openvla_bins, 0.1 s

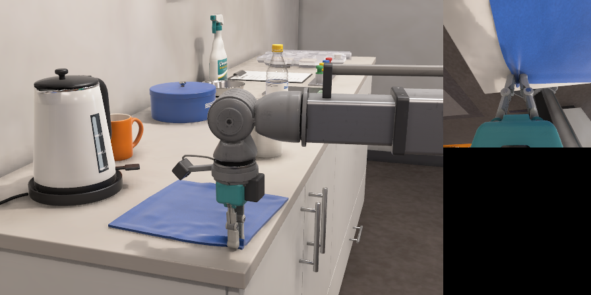R 22 139 859, 2 96 30, 41 -28 87, 8. Camera 396, -1 -96 -29

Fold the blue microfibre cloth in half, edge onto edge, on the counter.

128 128 128 122 127 131 19
